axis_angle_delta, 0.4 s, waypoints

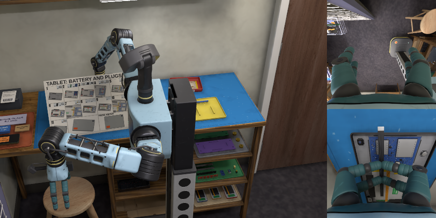R 240 -648 870, 0 0 -100, -2 100 0, 0, tips 19 -6 108, 19 6 108, -19 7 108, -19 -6 109. L 387 409 1190, 0 0 -100, 0 -100 0, 112, tips 19 66 131, 19 -66 131, -19 -66 131, -19 66 131. Base. Camera 207 1409 2227, -13 -80 -59, -99 16 1

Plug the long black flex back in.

right position: 3.7 0.3 -0.2; rotation: -0.28 -0.54 -0.80 0.6; thumb: 0.0 0.2 -0.1; index: 0.0 -0.4 -0.2; middle: 0.0 -0.4 -0.4; ring: 0.0 0.4 -0.3
left rotation: -0.72 -0.70 0.05 0.1
base: 0.0 0.0 0.0
